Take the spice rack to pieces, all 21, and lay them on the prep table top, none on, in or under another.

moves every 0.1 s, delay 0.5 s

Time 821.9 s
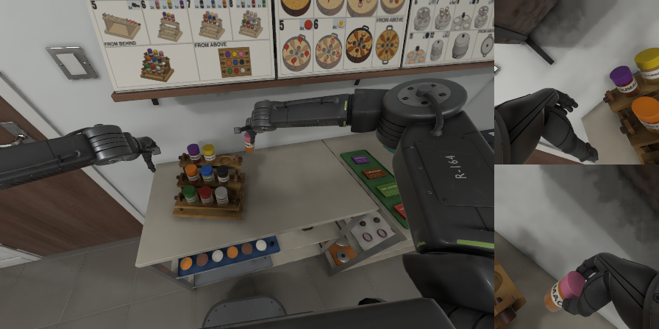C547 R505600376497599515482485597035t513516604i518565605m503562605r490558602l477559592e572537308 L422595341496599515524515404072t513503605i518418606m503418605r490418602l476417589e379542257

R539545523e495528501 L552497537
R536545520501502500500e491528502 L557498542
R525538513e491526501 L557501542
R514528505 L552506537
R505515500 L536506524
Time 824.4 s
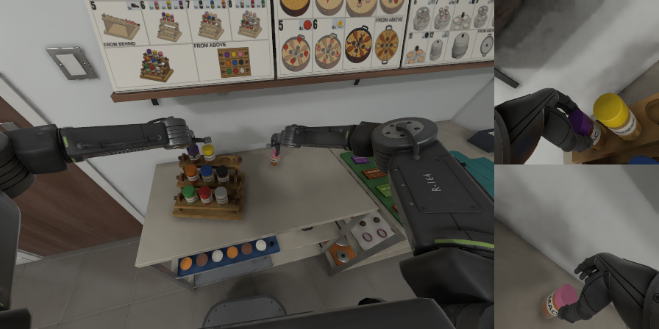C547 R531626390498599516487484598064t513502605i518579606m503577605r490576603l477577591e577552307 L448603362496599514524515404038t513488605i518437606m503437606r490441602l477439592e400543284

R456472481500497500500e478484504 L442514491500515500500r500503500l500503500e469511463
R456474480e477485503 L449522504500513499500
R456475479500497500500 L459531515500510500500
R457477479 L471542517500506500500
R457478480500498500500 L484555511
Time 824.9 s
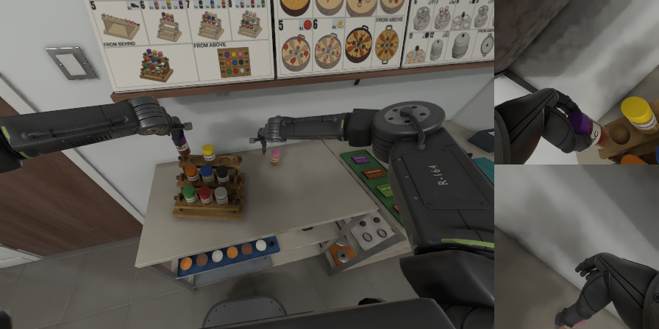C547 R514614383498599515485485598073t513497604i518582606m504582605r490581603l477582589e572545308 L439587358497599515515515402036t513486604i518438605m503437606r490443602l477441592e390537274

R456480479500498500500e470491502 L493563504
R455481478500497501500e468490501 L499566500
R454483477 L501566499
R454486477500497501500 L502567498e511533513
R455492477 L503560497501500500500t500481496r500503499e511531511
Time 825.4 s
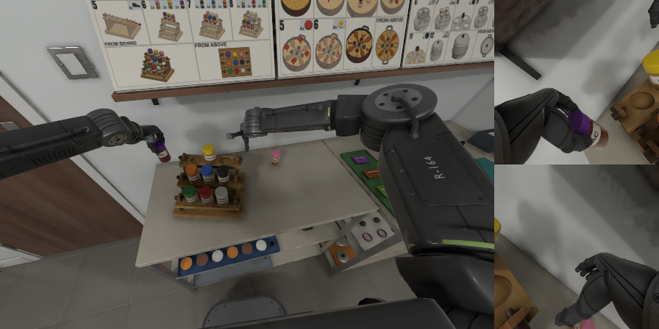C547 R496603375497599515481485597073t513497604i518582606m504582605r490581603l477582589e564539310 L419598359500599515498515401035t513486604i517438606m503438606r490445602l477444592e383543265

R458498478500498500500 L503546498
R467502482500498500500 L503529499
R480502488 L503514500
hold
hold
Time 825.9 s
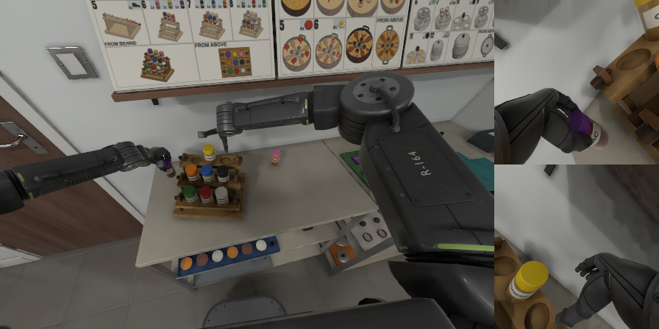C547 R477596367497599515478485596073t513497604i518582606m504582605r490581603l477582589e551535310 L417625361500599515497515401035t513486604i517438606m502438606r490445602l477444592e385556269

hold
hold
R500510499t500503500i500499500m500497500r500499500l500498501 L500501499t499486497i500508498m501506498r500501500
R499520499t500509500i500493500m500491500r500493500l500493503 Lt500495500i500503500m500502500
R499523500t500512500i500489500m500488500r500489500l500489503 Lt500501500i500499500m500499500r500499500l500499500
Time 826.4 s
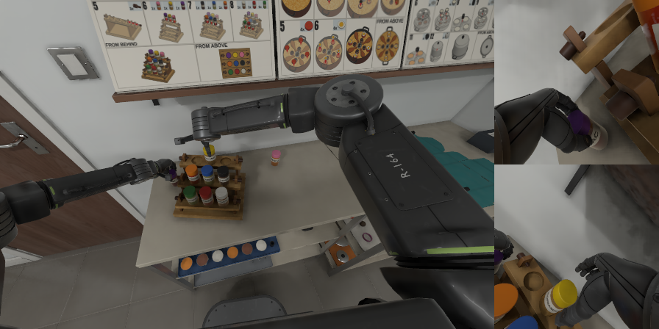C547 R464596361496599515476485596073t513497604i518582606m504582605r490581603l477582589e542536309 L418638361501599515497515401035t513486604i517439606m502438606r489446602l477444592e388563271

R499518501t500512500i500490499m500488500r500489500l500489502 L500499500t500501500i500499500m500499500r500498500l500498500
R500510501t500512500i500490500m500488500r500489500l500489500 L501489500t500501500i500498500m500498500r500497500l500497500
Rt500511500i500489500m500488500r500488500l500490500 L501477499t500502500i500498500m500498500r500497500l500497500
Rt500501500i500499500m499500500r500494500l500496500 L502466499t500505500i500493500m500494500r500493500l500493500
R502496499t500505499i500499499m500501499 L502461500t500509500i500489500m500489500r500483500l500484500
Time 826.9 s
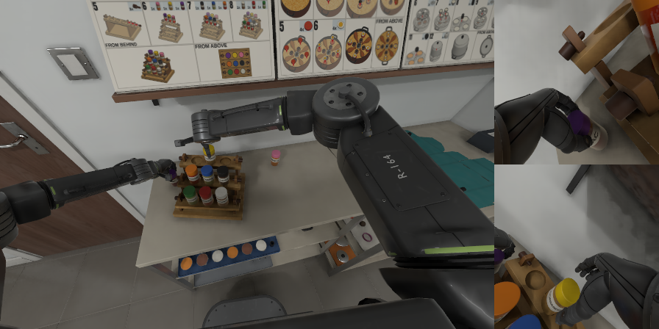C547 R463599361496599515476485596066t513500604i518580606m504578605r490580603l477580590e541538310 L417638361500599515497515401036t513487604i518438606m503438605r489446602l477444592e388563271

R501480501t501513498i500497499m500499499e499490498 L501460500t499513500i500485500m501485500r500483501l499480497
R504464505t501516497i499493499m500496499e503482497 L500460499i500488500m501488500r500485500l500484496e496477497
R519465513500498500500t500513498m500495499e517481498 L500460498i500493499m501493499r500489499
R537478521500495500500t500509498i499492499m500492498r500496499l500497500 L501460497500501500500r500493499
R552493528500493500500t500510498i500491499m501491498 L508463495500503500500
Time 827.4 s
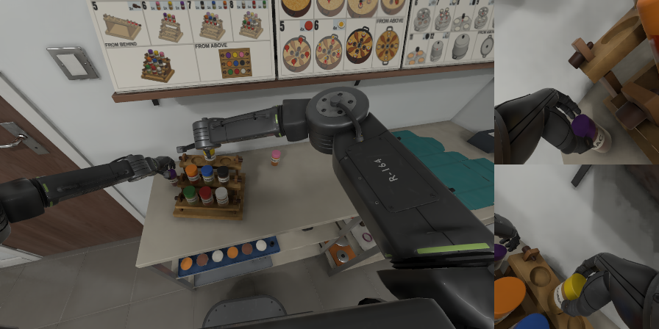C547 R463604361496599515476485596039t513513605i518565606m503564606r490562603l477563592e540541310 L417633361500599515497516401043t513490605i518434606m502434606r489441602l477439592e387560270

R557503531500493500500t500512498i500491499l500497500 L516467493499505500500
R556513531500493500500t500516497i500491499r500499500e540511501 L525474489499507500500
R551522528500494500500t500518496m500493499e532516501 L531480485500509500500
R545533525500494500500e525521501 L533484483500509500500
R539542522500495500500e519528501 L534485482500510500500
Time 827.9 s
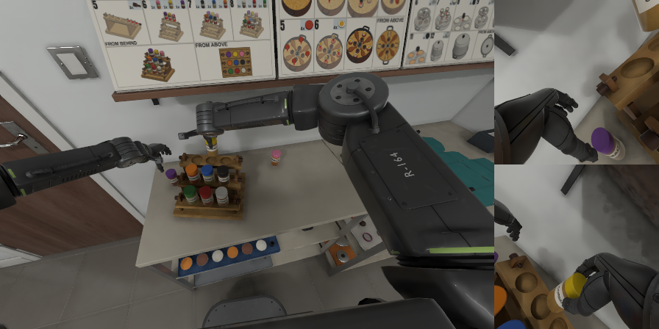C547 R468594365496599515474485595037t513516604i517565605m503566605r490562602l477563592e545535310 L417616361500599516497516401072t512503605i518419605m504419605r489419602l477421590e385550268

R536548520500495500500e512531502 L534488483500510500500
R535550519501496500500e509531501 L535492482500511500500
R535550518501496500500 L535496481500511500500
R534550517501496500500 L534500480499511500500
R532552515500496500500 L532508482499510499500
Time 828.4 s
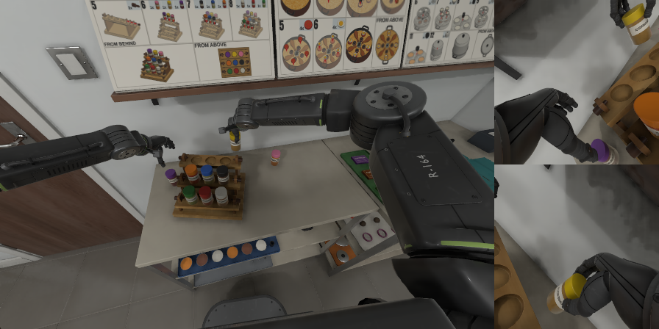C547 R489600377495599514465485592036t512516604i518564605m503565605r490559602l477561592e561539310 L426605357502599515488515402072t512503605i518418605m504418605r489418602l477420590e383546265

R529552512500497501500 L529514485500508499500
R520543507501498500500 L520513490500505499500
R511531502501499500500
R504517499
hold
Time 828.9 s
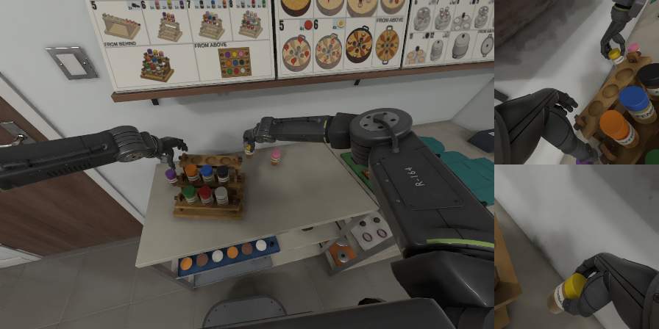C547 R503621386494599513458485590036t512516604i518564605m503565605r490559602l477561592e566552310 L440602349504599515473515405072t512503605i518418605m504418605r489418602l477420590e383544266

hold
hold
hold
R500499498
Rt501516497m501492498
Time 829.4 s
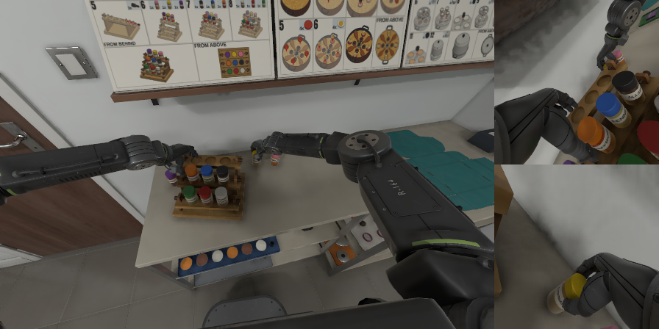C547 R511638389493599513455485588036t512516604i518564605m503565605r490559602l477561592e564563310 L447606346506599514466515407072t512503605i518418605m504418605r489418602l477420590e384547267

L500500499
R500499497
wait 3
Rt501513498i499493499m500494499 L501511499t500498500i500504500m500503500r500504500l500504502
R500500498t500504500i500498500m500498500 L501521498t500492500i500509500m500509500r500509500l500509502
Rt500499500i500501500m500501500r500501500l500501500 L501524498t500488500i500513500m500512500r500513500l500512501
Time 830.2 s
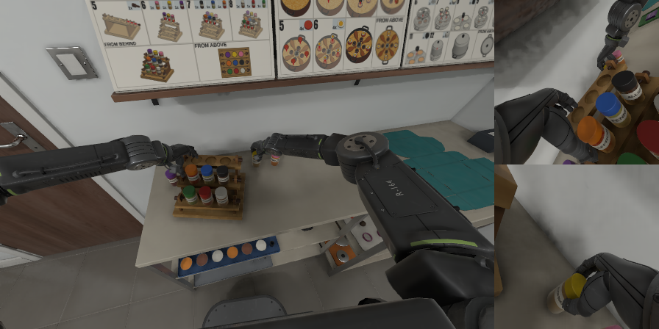C547 R511638389493599513456485588036t512516604i518564605m503565605r490559602l477561592e564564310 L447607346506599514466515407072t512503605i518418605m504418605r489418602l477420590e384547268

R500498499t500499500i500501500m500501500r500502500l500502500 L501519499t500489500i500513500m500512500r500513500l500511500e503508505
R501487500t500499500i500502500m500502500r500503500l500503500 L501511499t500489500i500513500m500512500r500512500l500510500
R501475500t500498500i500503500m500503500r500503500l500503500 Lt500490500i500510500m500511500l500505500
R498466496t500494500i500506500m500506500r500507500l500507500e507476502 Lt500490500i500505500m500505500r500505500l500504500
R494464490500501500500t500489500i500510500m500510500r500513500l500512500 L500496498t500501500i500501500r500504500
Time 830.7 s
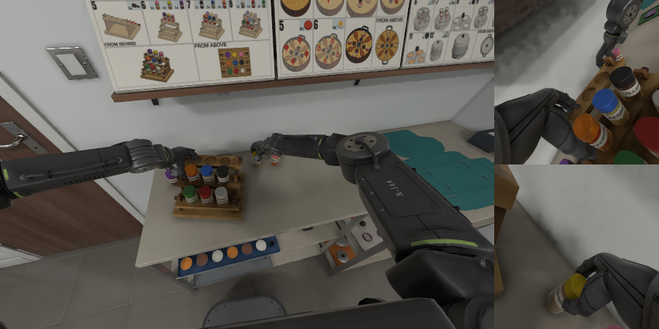C547 R511638389493599514456485588037t512515605i518564605m503565606r490559602l477561592e564564310 L447611346506599514466515407061t512499605i518425605m504424605r489424602l477427592e384548268

R488466483500502500500t500485500i500514500m500514500r500518500l500515498 L501476500t501495499i499504499r500504500l500502500e501486500
R485468478500503500500m500510500l500511497 L501454502t502488498i499508499m500503499
R482471475500503500500r500508500l500507497 L495442504500498500500t502481497i499510498m500504499
R483472474500503500500r500503500 L484446506500496501500t501483497i500510498
R484474474500503500500 L468462512500492501500t501482496i500513497m500507498r500503500l500503500
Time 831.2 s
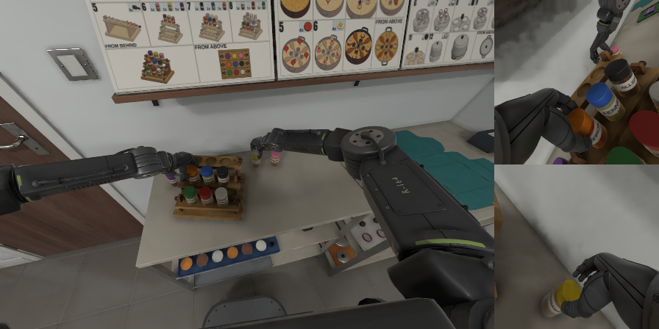C547 R510631389493599514456485588047t512510605i518569605m503570606r490565602l477567592e565560310 L447615346506599514466515407038t512488605i518437606m504438605r489439602l477439592e385551269

R483475474499503500500 L454477519500489500500t501482496
R483474475499503500500 L447487526500487500500e496496493
R483473476499503500500 L446492531500487500500m500506499e501497501
R483473475500503500500 L451505534500489500500e505502508
R483476474500503500500 L458520535500491501500e510509517
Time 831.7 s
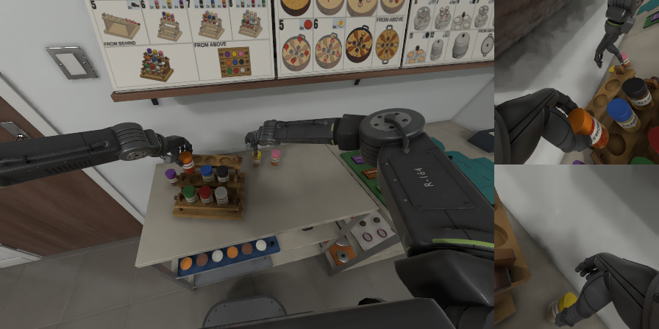C547 R504618381494599514459484590073t512496605i518582605m503582606r489582602l477580590e570550310 L444597348505599514469515406036t513486605i518437605m503438605r489442602l477441592e384542267

R481480472500504500500 L464533536501492501500e514515523
R479483470500504500500 L467540536501492501500
R478487469500504500500 L466544534501493501500
R478491468499504500500 L467546531501494501500
R478495469499504500500e484493502 L474552522501495501500
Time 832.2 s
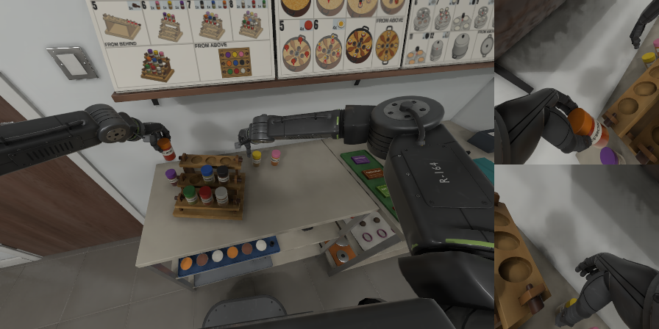C547 R497608371495599514464485592073t512496605i518582605m503582606r489582602l477580590e571544309 L424594360503599514485515402035t512486604i518437605m503439605r489445602l477443592e383540265

R478498468500504500500 L483558513501496501500
R478501468500504500500 L492563505
R477503469500504500500 L498563502
R480509472 L501551500e518529512
R483514477500503500500 L502535499
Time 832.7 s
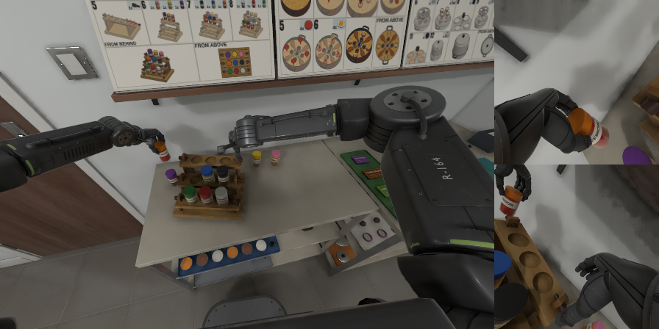C547 R488602359495599515469485594073t512496605i518582605m503582606r489582602l477580590e568540309 L409611374502599514494514401035t512486604i518437605m503439605r489445602l477443592e389548274

R490513485 L503518498
L503507498
hold
L502500498
hold
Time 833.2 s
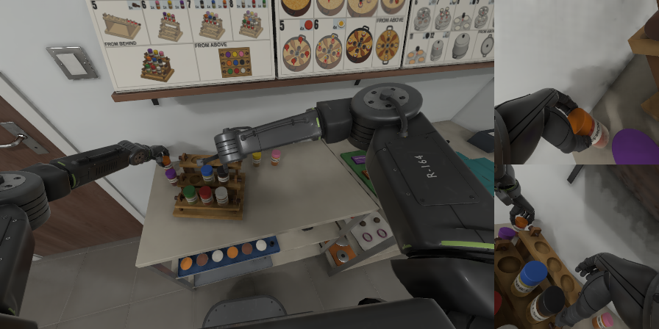C547 R478603347496599515474485595073t512496605i518582605m503582606r489582602l477580590e559539310 L406635377501599515497515401035t512486604i518437605m503439605r489445602l477443592e396562280

hold
hold
hold
R501499500
hold
R502500500
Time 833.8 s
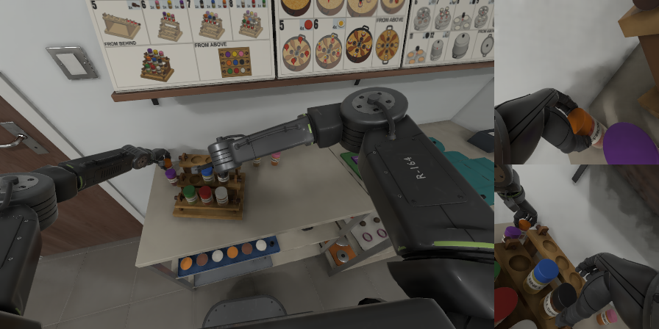C547 R476606344497599515476485596073t512496605i518582605m503582606r489582602l477580590e556541311 L406638377500599515497515401035t512486604i518437605m503439605r489445602l477443592e398564281

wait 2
R501499499
hold
R501505499t500505500i500495500m500495500r500495500l500494502 Lt500491499i500507499m500503499
R501517498t500511500i500489500m500490500r500489500l500489502e497508501 L502498498t501500500i500501500m500501500
R502524497t500511500i500489500m500489500r500488500l500487501 Lt500501500i500499500m500499500r500499500l500499500
R502523498t500510500i500489500m500489500r500488500l500490500 Lt500501500i500498500m500498500r500498500l500498500
R502515499t500510500i500489500m500488500r500488500l500492499 L501491498t500501500i500498500m500497500r500497500l500497500
Rt500510500i500489500m500488500r500490500 L500478498t500502500i500497500m500497500r500496500l500496500
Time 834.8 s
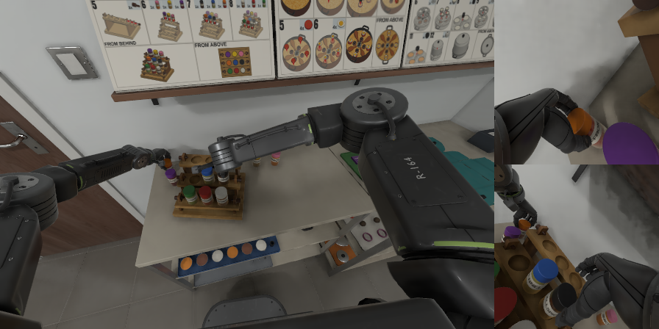C547 R476606344496599515476485596073t512496605i518582605m503582606r489582602l477580590e556541311 L406638377500599515497515401035t512486604i518437605m503439605r489445602l477443592e398564281

Rt500509500i500495500m500494500r500495500l500497500 L503467497t500507500i500492500m500490500r500487500l500487500
Rt500501499m500499499r500495500l500497500 L509462493500501500500t500512500i500487500m500486500r500479500l499480498
R501488498t501508499i499495499m500497499r500497500 L517463489500503500500t500513500i500486500m500485500r500482500l500481497
R501466497t501515497i499491498m500495498e504479498 L523468485500504500500t500508500r500487500e488478492
R503445501t501518497i499490498m500494498e509467495 L528472483500505500500
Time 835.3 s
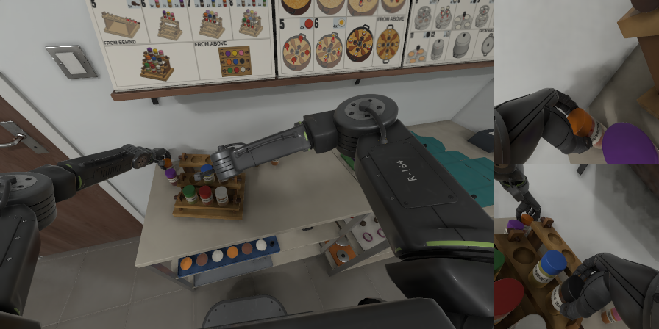C547 R477613344497599515476485596043t512511605i518566606m503567606r489565602l477564592e555545311 L406637377500599515497515401040t512489604i518435605m503437605r489443602l477442592e397563281

R508434508500501500500t501519496i500488498m501492498r500499500l500499500e513463493 L531474481500505500500i499499500m501498500
R517440520t501519496r500497500l500497500e519469492 L532476481500505500500
R527452534500502500500e524479492 L532476483500505499500
R537470545500503500500e527492494 L532476483500505499500
R544487550500504501500e527500495 L532476482499505500500
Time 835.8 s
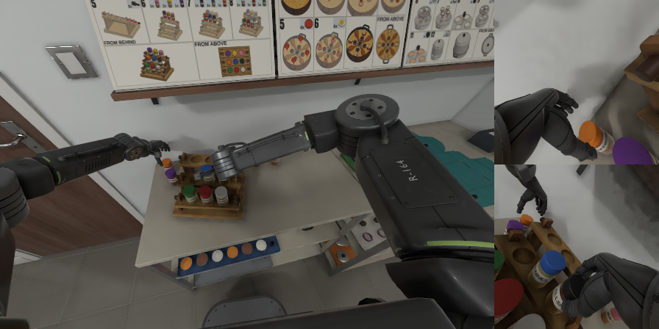C547 R477611344496599515476485596037t513513605i518562606m503563606r489557602l477559591e555543311 L410624374500599515495515401070t512502605i518419606m503420606r489421602l476419589e392555277

R547501552500504501500 L531476481499505500500
R547511551500504500500 L532478480499505500500
R545519549 L533481480500506500500
R543527547501503500500 L534485480500506500500
R541532545501503500500 L534489481500506500500
